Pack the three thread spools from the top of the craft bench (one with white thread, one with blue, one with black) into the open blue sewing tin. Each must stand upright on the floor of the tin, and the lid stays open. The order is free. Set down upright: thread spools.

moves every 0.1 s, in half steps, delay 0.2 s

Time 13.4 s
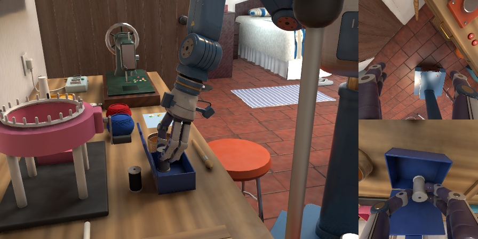C522 R492589417464592486540502409022t500481645i512520646m488520646e533467474 L604558324499600499415499552126t500575645i512426647m488426647e646471393

R503512511
R503512511
R503514511
R504514509
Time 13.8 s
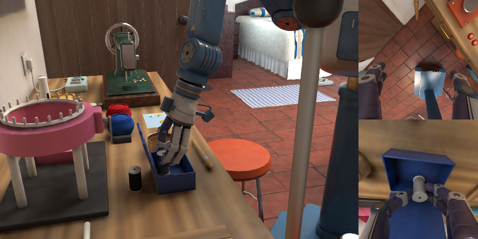C522 R492591417464592487540503409022t500481645i512520646m488520646e533469472 L604558324498600499415499552126t500575645i512426647m488426647e646471393

R504514509
R504512509
R503508511
R505506512t500507498
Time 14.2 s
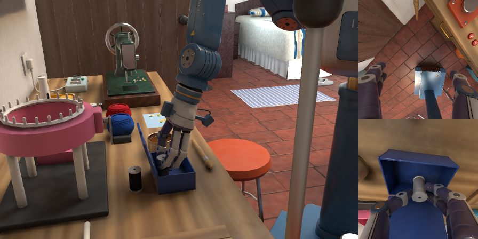C522 R492594417464592487540503409022t500481645i512520646m488520646e532471471 L604558324499600499415499552126t500575645i512426647m488426647e646471393

R505504512
hold
R504504509
hold
